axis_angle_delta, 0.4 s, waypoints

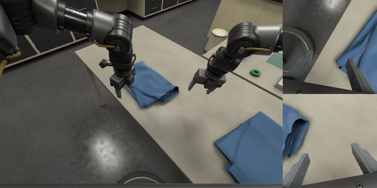R 537 -285 137, 16 6 -99, -18 -98 -9, 81. L 513 80 159, 4 6 -100, 84 -54 0, 64. Base. Head 0 52. Camera 125 0 627, 62 0 -79, 0 -100 0

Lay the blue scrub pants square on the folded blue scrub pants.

right position: 2.7 4.0 -0.5; rotation: 0.47 0.43 -0.77 9.0; gripper: 9.5
left position: 0.8 -4.1 -1.3; rotation: -0.25 -0.26 0.93 17.3; gripper: 6.9
base: 0.0 0.0 0.0
